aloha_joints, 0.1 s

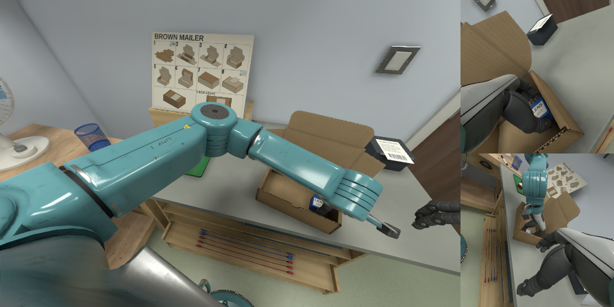R joints 84 80 -62 124 105 -66 -18, 410 -270 1033, 1 0 -100, 50 86 0, 85, tips 15 -3 124, 21 97 125, 4 97 125. L joints 93 -2 -98 93 47 -87 99, 481 -88 906, 0 0 -100, -100 1 0, 43, tips 15 -17 125, 21 -74 126, 4 -75 126. Torso joints 277. Base. Head 29 44. Camera 152 39 1335, 63 35 -70, 48 -88 0
[1.628, -0.028, -1.717, 1.623, 0.822, -1.519, 1.722, 0.44, 0.015, -0.017, 0.125, 0.021, -0.074, 0.126, 0.004, -0.075, 0.126, 1.459, 1.401, -1.090, 2.159, 1.841, -1.154, -0.309, 0.88, 0.015, -0.003, 0.124, 0.021, 0.097, 0.125, 0.004, 0.097, 0.125, 0.277, 0.000, 0.000, 0.000, 0.503, 0.771]

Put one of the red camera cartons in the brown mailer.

[1.628, -0.029, -1.717, 1.623, 0.822, -1.519, 1.722, 0.47, 0.015, -0.016, 0.125, 0.021, -0.077, 0.126, 0.004, -0.077, 0.126, 1.459, 1.401, -1.089, 2.159, 1.841, -1.154, -0.309, 0.88, 0.015, -0.003, 0.124, 0.021, 0.097, 0.125, 0.004, 0.097, 0.125, 0.277, 0.000, 0.000, 0.000, 0.502, 0.770]
